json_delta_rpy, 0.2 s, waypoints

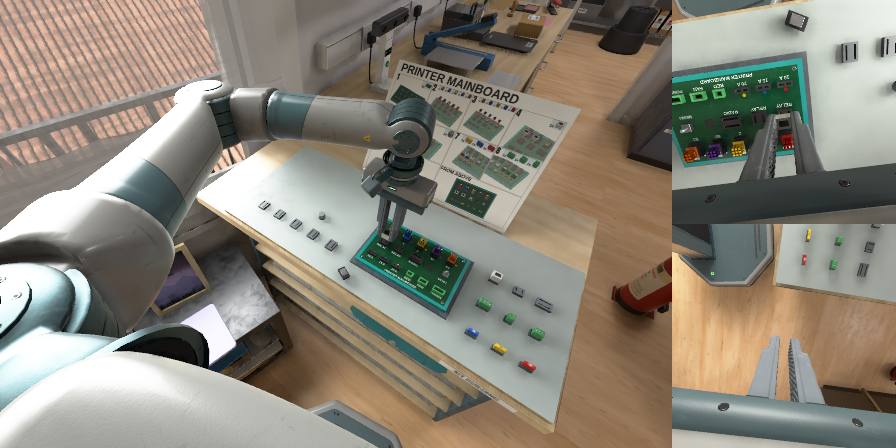R 343 -340 1088, 0 0 -100, 99 -16 0, 13. L 529 109 909, 0 0 -100, 16 99 0, 18. Base. Camera 123 34 1424, 56 28 -78, 45 -90 0

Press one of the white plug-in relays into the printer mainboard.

{"right": {"position": {"x": 0.2, "y": -0.4, "z": -0.2}}, "left": {"position": {"x": 0.0, "y": 2.1, "z": -6.0}, "rotation": {"roll": 0.2, "pitch": 0.0, "yaw": 0.0}, "grip": 0.00}, "base": {"forward": 0.0, "left": -0.1, "turn_left": 0.0}}
